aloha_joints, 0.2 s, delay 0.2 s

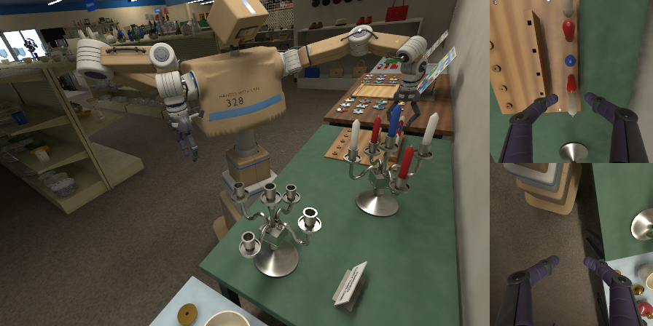R joints 147 52 -124 134 -77 32 153, 284 -327 261, 0 0 -100, 98 22 0, 38, tips 0 -28 146, 0 27 147. L joints 116 49 -140 54 -73 31 -59, 418 572 157, 0 0 -100, 87 48 0, 42, tips 0 29 146, 0 -29 146. Torso joints 479. Base. Camera 1009 -429 637, -79 32 -53, 44 89 -12
[2.023, 0.860, -2.446, 0.938, -1.275, 0.539, -1.025, 0.33, 0.000, 0.029, 0.146, 0.000, -0.029, 0.146, 2.569, 0.903, -2.157, 2.335, -1.345, 0.555, 2.669, 0.30, 0.000, -0.028, 0.146, 0.000, 0.027, 0.147, 0.479, 0.000, 0.000, 0.000]

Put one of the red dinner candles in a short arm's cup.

[1.905, 0.876, -2.406, 0.937, -1.179, 0.505, -0.984, 0.27, 0.000, 0.024, 0.145, 0.000, -0.021, 0.144, 2.566, 0.903, -2.158, 2.336, -1.343, 0.552, 2.670, 0.30, 0.000, -0.028, 0.147, 0.000, 0.027, 0.146, 0.480, 0.000, 0.000, 0.000]
